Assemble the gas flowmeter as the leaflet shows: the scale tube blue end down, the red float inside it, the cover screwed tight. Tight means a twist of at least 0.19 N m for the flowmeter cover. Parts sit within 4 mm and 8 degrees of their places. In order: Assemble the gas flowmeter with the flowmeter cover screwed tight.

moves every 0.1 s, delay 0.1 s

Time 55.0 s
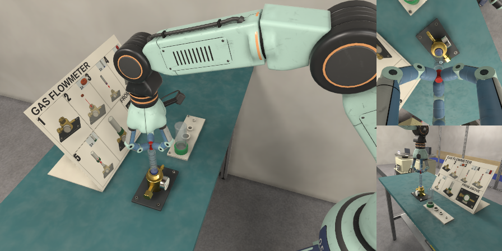C544 R476630366500600500509500400008t500487632i511505632m490505632e557548340

R499502500
R500503500
R500504500
R500505500
R500505500
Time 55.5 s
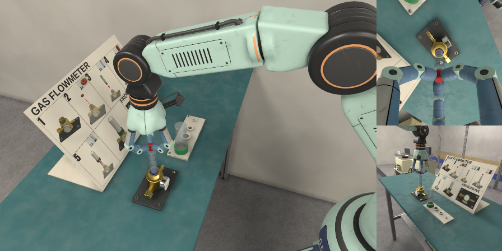C544 R476632366500600500509500400008t500487632i511505632m490505632e556548340

R500504500
R500502500
R500501500
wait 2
Rt500501499i498499499m502499499
Rt500501500i499500500m501500500
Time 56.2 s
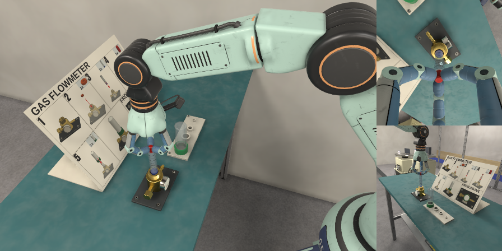C544 R476633366500600500509500400008t500487632i511505632m490505632e556549340

Rt500498500i502501500m498501500
Rt500496500i503502500m497502500
hold
Rt500498500i502501500m497501500
Ri501501500m498501500
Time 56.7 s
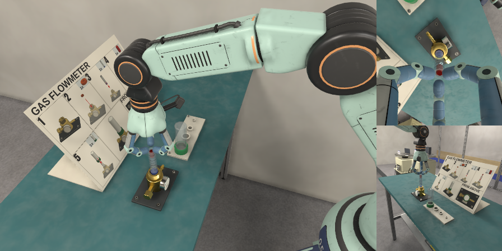C544 R476633366500600500509500400014t500483632i513507632m488507632e556549340

Rt500497500i504503500m496503500
R500499500
hold
hold
Rt500497500i502502500m497502500
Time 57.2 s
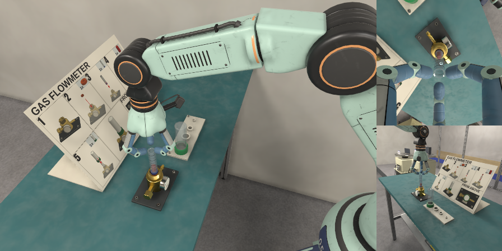C544 R476633366500600500509500400023t500480632i517510632m483510632e556549340

R500498500
R501496500t500495500i504502500m496503500
R501494500
R500492500t500495500i505502500m496502500
R500491500t500497500
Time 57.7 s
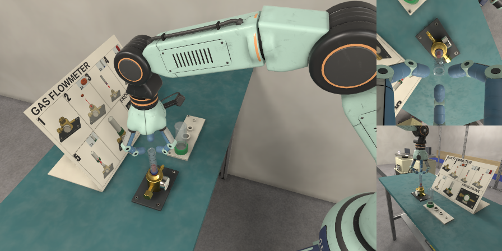C544 R476631366500600500509500400033t500475632i521512632m479512632e557548340

R500492500t500496500i504503500m495502500
R499493500
R500495500
R500498500
hold
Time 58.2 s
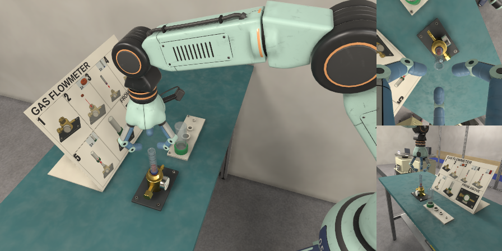C544 R476627366500600500509500400043t500471632i525515632m474515632e557548340

hold
R501500501500499500500t500498500i501500500m499501500
R502499503i502501500
R503498505500498500500
R504498508500497500500
R505499511501496500500
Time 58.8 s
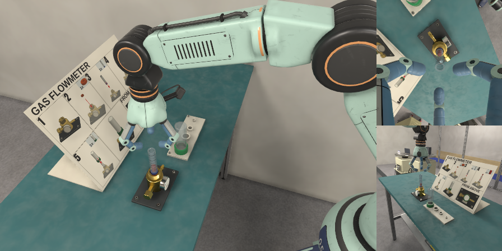C544 R477627367500600500510500401046t500469632i527516632m473515632e558547340

R506499513501495500500
R507499514500495500500
R509499516500495500500
R510499518500494500500
R510500520500494500500
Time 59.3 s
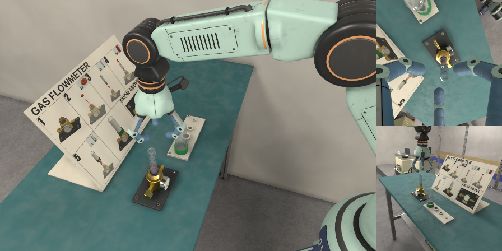C544 R480626374500600500519500402047t500469632i527516632m473516632e560546343

R511502521500494500500
R511503522500494500500
R511504521500495500500
R512505522500495500500
R511507522501496500500
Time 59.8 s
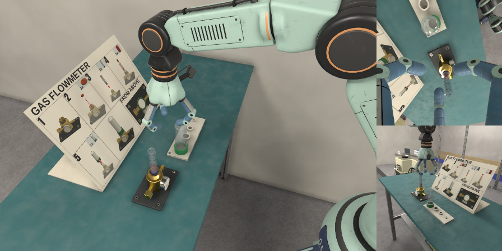C544 R486627386499600500530500405047t500469632i527516632m473516632e562546346

R511509521501497500500
R510513520500497500500
R509516517
R507519513
R505521509
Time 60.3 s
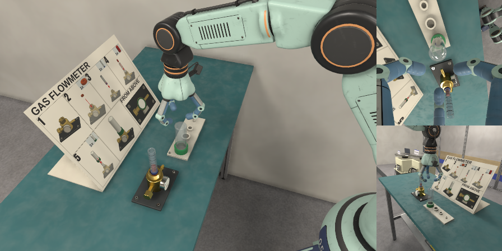C544 R492634397499600500536500407047t500469632i527516632m473516632e562547351

R503522505
R502522503
R500521501
R500520500
R500516500
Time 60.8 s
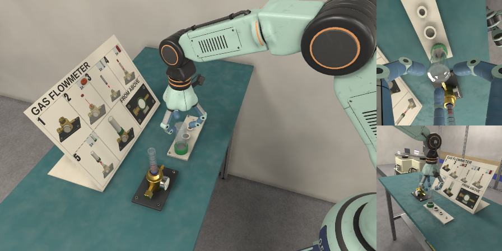C544 R494646400499600500536500407047t500469632i527516632m473516632e560550354

R500514500
R500513500
R500510500
R500506500
R500503500
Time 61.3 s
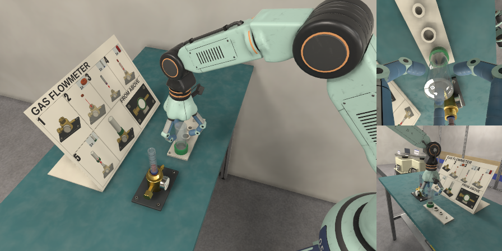C544 R494653400499600500536500407047t500469632i527516632m473516632e558552355

R500502500
hold
hold
hold
Rt500504500i496497500m504498500
hold
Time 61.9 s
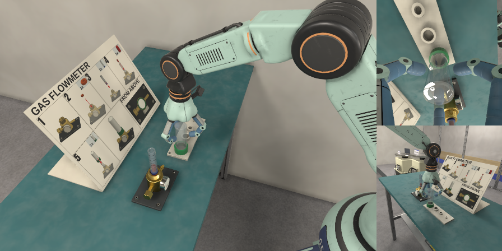C544 R494654400499600500536500407047t500469632i527516632m473516632e558552355

Ri496498500
Rt500505500i496498500m504498500
Rt500505500i496498500m504498500
Ri496498500m504498500
Rt500498500i498499500m500500501
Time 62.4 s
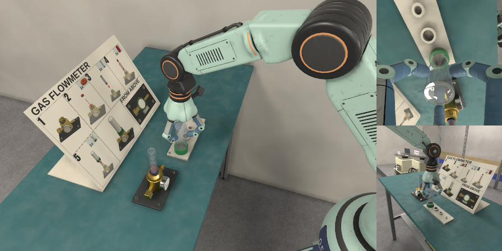C544 R494654400499600500536500407034t500476632i522513633m479513632e558552355

Rt500501499i496498498m503498498
Rt500505497i492496495m508495495
Rt500507496i491495494m509495494
Rt500504497i494496496m507496496
Rt500504498
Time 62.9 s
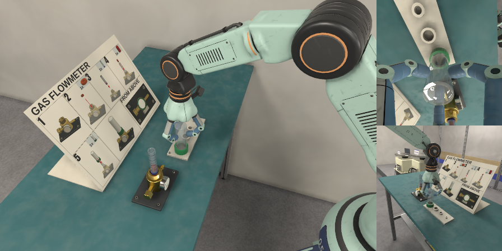C544 R494654400499600500536500407031t500476631i520512631m480512632e558552355

hold
Ri494497497m506497497
hold
R500499500
R500498500
R500496500
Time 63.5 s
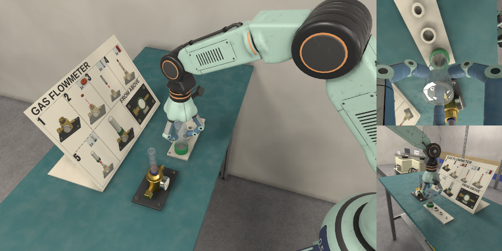C544 R494654400499600500536500407031t500476632i520511631m480511632e558552355

R500493500
R500491500
R500489500
R500486500i494496497m507496497
R500485500500499499500t500505497i493495496m508496496
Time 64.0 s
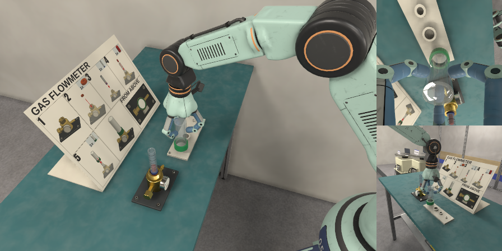C544 R494649400499600500536500407031t500476632i520511631m480511632e559551354

R500483500500498499500t500506497i492495496m509495495
R500481499500496500500t500507497i491495495
R500480499500495500500
R500479499500495500500
R499477499500495500500
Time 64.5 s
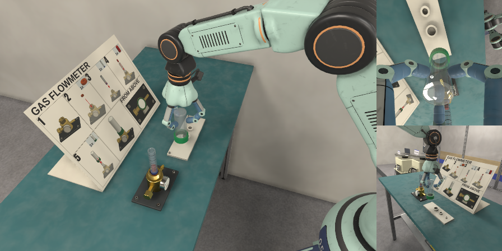C544 R494639400500600500542500409031t500476632i520511631m480511632e561548353

R499475497500494500500
R498475496500493500500
R497475495500492500500
R496475494500491500500
R496475493500491500500
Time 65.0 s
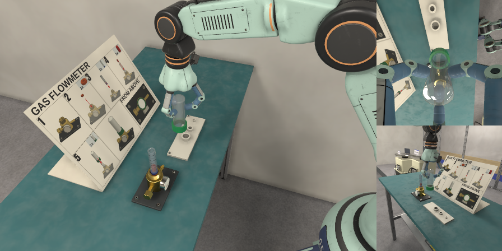C544 R493626398499600500553501415031t500476632i520511631m480511632e564546351

R495474490500491500500
R494476487500491500500
R492479485500491500500
R490481482500492501500
R490484481499492501500
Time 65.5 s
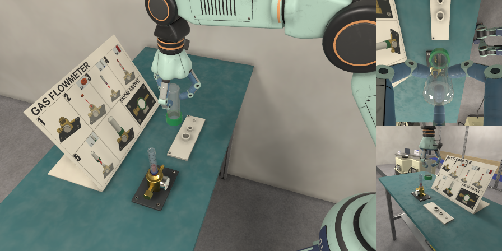C544 R489613391499600501567501426031t500476632i520511631m480511632e565544348

R490487480499492500500
R489491479500492500500
R488494478500492500500
R489496479500493500500
R490498480500494500500
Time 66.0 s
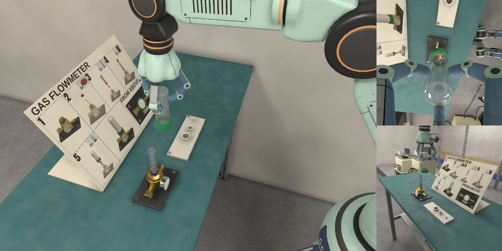C544 R483607379498600500577501437031t500476632i520511631m480511632e563544344

R491500480500495500500
R491502482499496500500i492494496m509494495
R491505484499497501500
R492507486500497501500
R495508489
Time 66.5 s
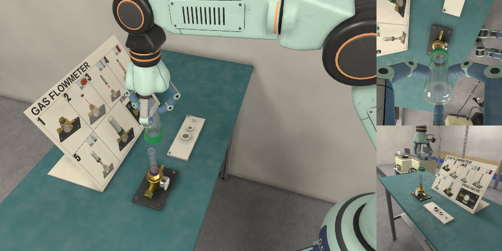C544 R478609369498600500582502443031t500476632i520511632m480511632e561545341

R496509492
R498509495
R499509497
R499506499
R499504500
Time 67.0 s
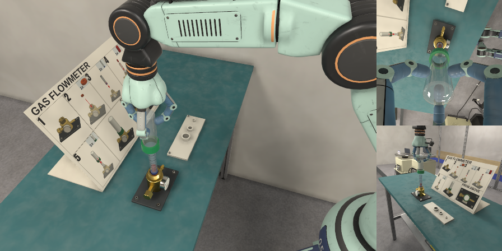C544 R476613366498600500583502444031t500476632i520511632m480511632e560545339

R500503500
hold
hold
hold
R500501500
R500503500
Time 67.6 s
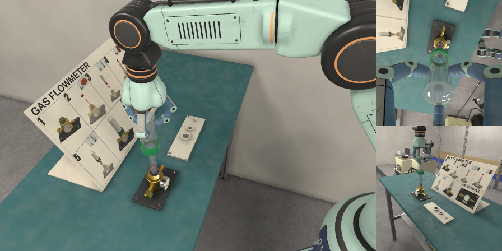C544 R476615366498600500583502444031t500476632i520511632m480511632e560545339

R500506500
R500508500
R500511499
R500513499
R499514500
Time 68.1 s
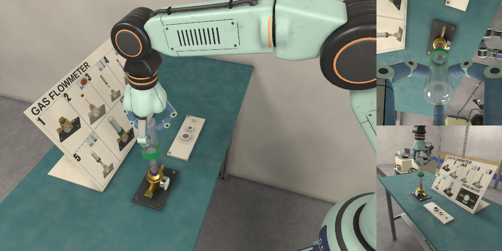C544 R476619366498600500583502444031t500476632i520511632m480511632e560546339

R500515500
R500516500
R501516500
R501516500501500499500
R500515500
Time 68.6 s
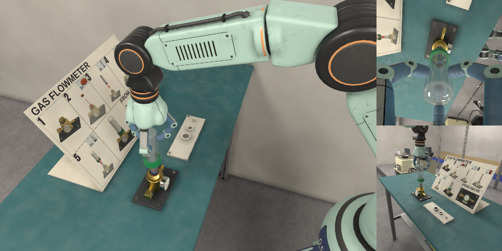C544 R476628366498600500583502444031t500476632i520511632m480511632e558547340

R500515500
R500513500
R500511500
R500510499
R500507500
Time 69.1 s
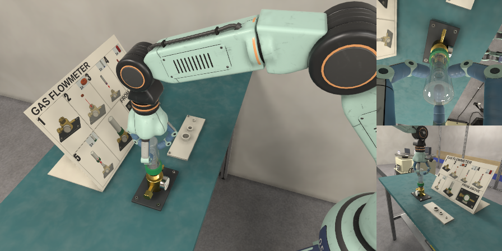C544 R476635366499600501583501444031t500476632i520511632m480511632e557548340

R500503500
R500501500
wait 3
R500500500
R499501500t500507496i492494495m508494495
R499503500
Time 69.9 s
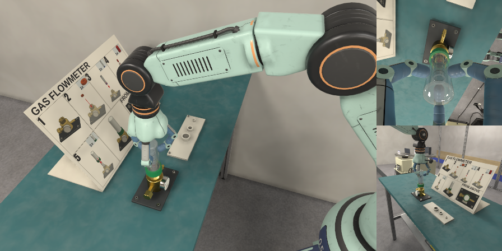C544 R476637366499600501583501444031t500476632i520511632m480511632e556549340

R500504500
R501503500
R501503500
R500503500
hold
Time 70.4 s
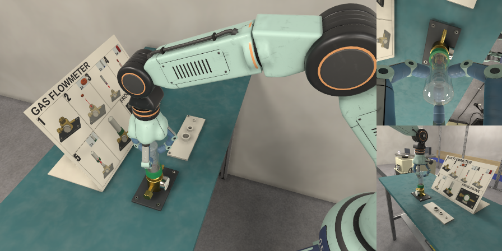C544 R476639366499600501583502444031t500476632i520511632m480511631e556549340

hold
R500500500
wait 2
R500501500
hold
R501502500
R501503500
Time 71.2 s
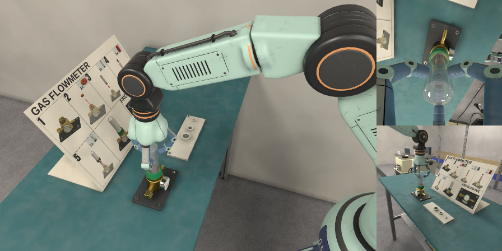C544 R476640366499600501583501444031t500476632i520511632m480511631e555549340

R500502500
R500501500
R500500500
R500500500
hold
hold
R500501500
R500502500
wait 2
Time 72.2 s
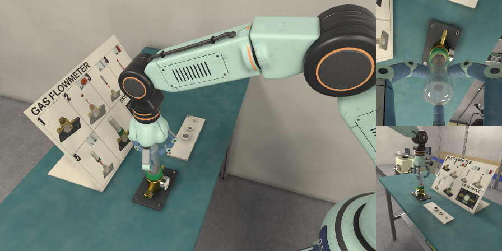C544 R476641366499600501583502444031t500476631i520511632m480511631e555549340

R500501500500507500500
R500501500500515500500
R500501500500518500500
R500501500500518500500
R500501500500518500500
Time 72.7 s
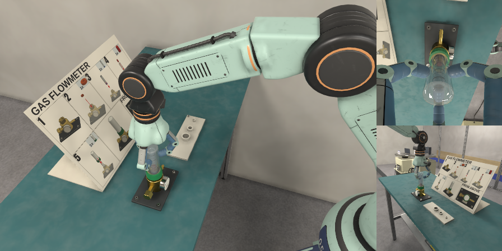C544 R476641366499600501569502428031t500476631i520510632m480511631e555549340

R500501500500518500500
R500501500500518500500
R500501500499518500500
R500501500499518500500
R500501500500518500500
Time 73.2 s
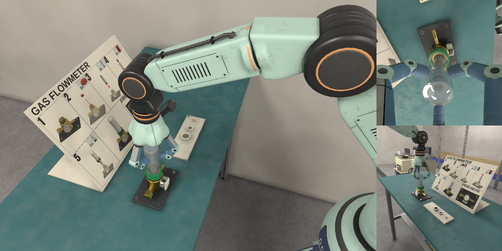C544 R476641366499600501541501409031t500476631i520510632m480511631e555550340

R500501500500517499500
R500501500500518500500
R500501500500518500500
R500501500500518500500
R500501501500518500500
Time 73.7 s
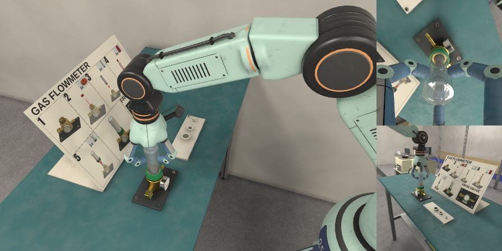C544 R476641366500600501508502400031t500476631i520510632m480511631e555550340

R500501501500518500500m507494496
R500501500500518500500
R500501500500518500500
R500501500499518500500
R500501500499517500500
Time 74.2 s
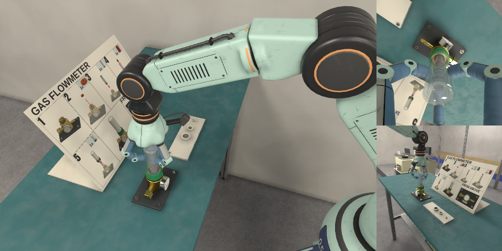C544 R476641366500600502474502404031t500476631i520510632m480511631e555550340

R500501500500517500500
R500502500500518500500
R500502500500518500500
R500501500500518500500
R500501500500518500500
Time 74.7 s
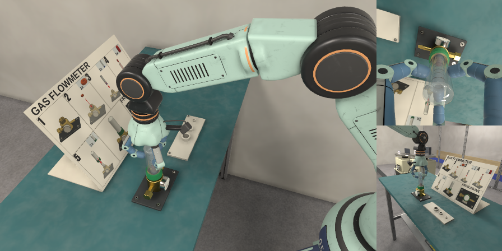C544 R476641366500600501443501418031t500476631i520510631m480511631e554550340

R500501500500518500500
R500501500499517500500
R500501500499517500500
R500501500500518500500
R500501500500518500500
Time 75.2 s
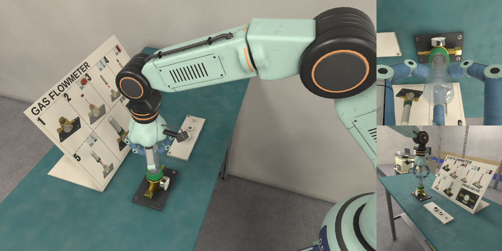C544 R476641366501600501419501441031t500476631i520511631m480511631e554550341

R500501500500518500500
R500501500500518500500
R500501500500517500500
R500501500500518500500
R500501500500518500500
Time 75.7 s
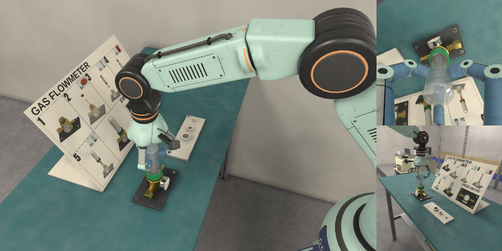C544 R476641366501600501404501472031t500476631i520511631m480511631e554551341

R500501500500518500500
R500501500500518500500
R500501500500518500500
R501501500500517500500
R501501500500518501500
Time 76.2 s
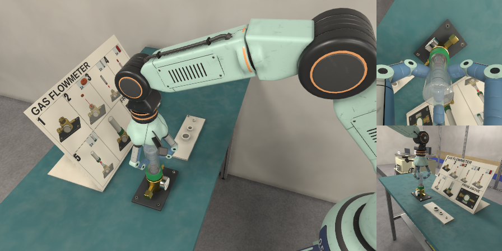C544 R476641366501600500400501506031t500476631i520511631m480511631e554551341

R500501500500518501500
R500501500499517500500
R500501500499518500500
R500501500500518500500
R501501500500518500500
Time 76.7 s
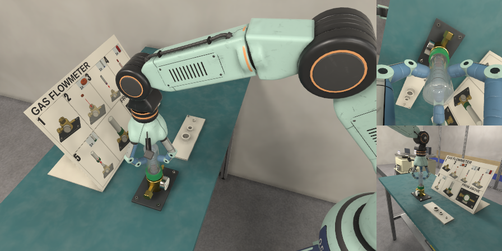C544 R476641366501600499408501539031t500476631i520511631m480511631e554551341

R501501500500517500500
R500501500500510500500
hold
hold
R500501499500507500500
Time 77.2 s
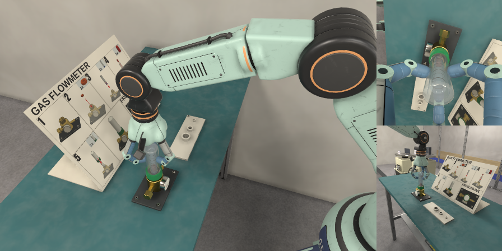C544 R476641366501600499417501556031t500476631i520511631m480511631e554551341

R500501500500514500500
R500501500500517500500
R500501499500517500500
R500501499500517500500
R500501499500517501500
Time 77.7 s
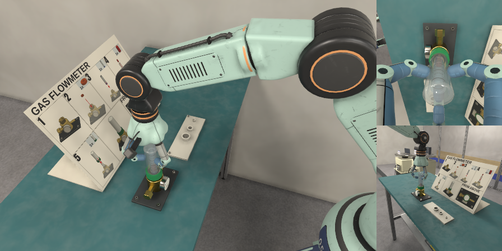C544 R476641366501600499435501576031t500476631i520511631m480511631e554551341

R500501499500517501500
R500501499500517500500
R500501500500518500500
R500501500500518500500
R500501499500517500500
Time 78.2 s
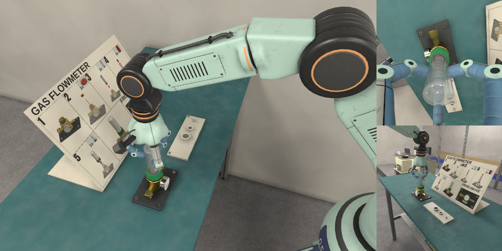C544 R476641366500600499463501593031t500476631i520511631m480511631e554551341

R500501499500517500500
R500501499500517500500
R500501499500517500500
R500501499500517501500
R500501499500517501500
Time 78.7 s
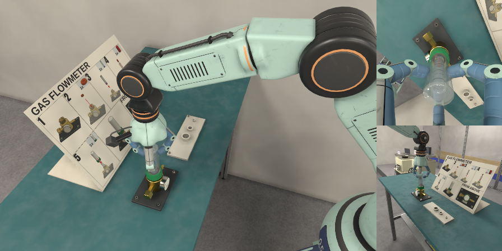C544 R476641366500600499495501600031t500476631i520511631m480511631e554551341

R500501499500517500500
R500501499500517500500
R500501499500517500500
R500501499500517500500
R500501499500517500500
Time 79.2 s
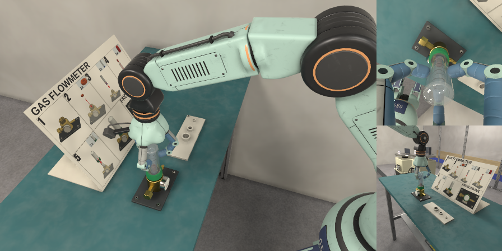C544 R476641366499600499527501596031t500476631i520511631m480511631e555550341

R500501499500517500500
R500501499500517500500
R500501499500516500500
R500501499500510500500
hold
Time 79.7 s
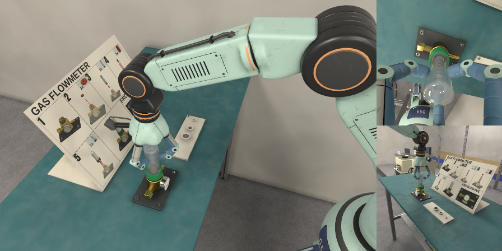C544 R476641366499600499555501584031t500476631i520511631m480511631e555550341

hold
R500501499500507500500
R500501499500515500500
R500501500500517500500
R500501500500517500500
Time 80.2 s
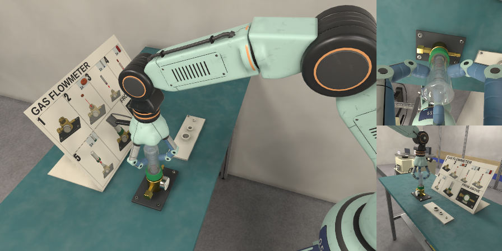C544 R476641366499600499567501574031t500476631i520511631m480511631e555550341

R500501499500517500500
R500501500500518500500
R500501500500518500500
R500501500500517500500
R500501500500517500500
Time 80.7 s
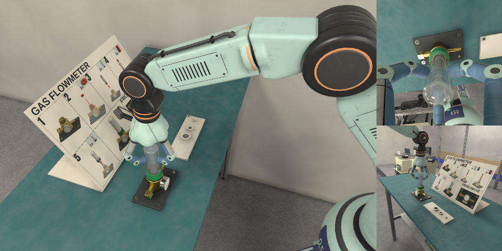C544 R476641366499600500588501548031t500476631i520510631m480511631e555550341

R499501500500517500500
R499501500500518500500
R500501500500518500500
R500501500500517500500
R499501500500517500500
